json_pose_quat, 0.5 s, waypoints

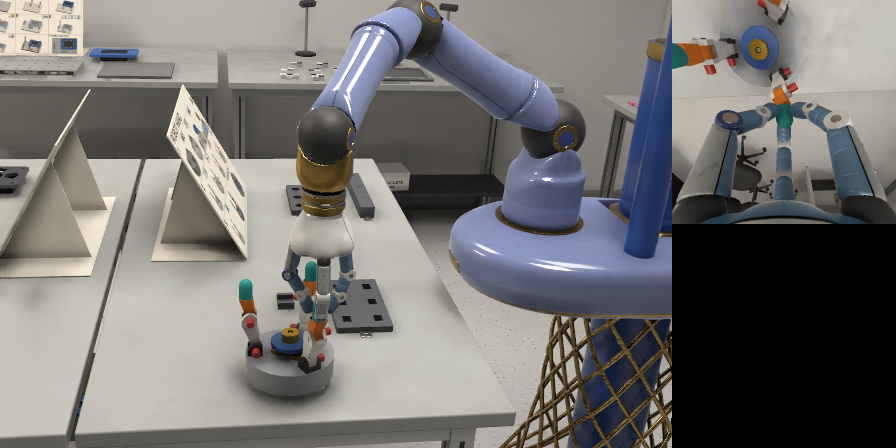R 509 310 984, 0 0 -100, -84 54 0, 17, tips 0 -16 147, 15 8 147, -14 8 147. Base. Camera 648 1281 1526, -15 -91 -39, -99 14 4
{"arm": {"position": [0.509, 0.310, 0.984], "rotation": [0.001, 0.480, -0.877, -0.001], "gripper": 0.017, "thumb": [0.000, -0.016, 0.147], "index": [0.015, 0.008, 0.147], "middle": [-0.014, 0.008, 0.147]}, "base": [0.000, 0.000, 0.000]}

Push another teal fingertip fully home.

{"arm": {"gripper": 0.000, "thumb": [0.000, -0.001, 0.138], "index": [-0.005, -0.003, 0.134], "middle": [0.005, -0.003, 0.134]}}
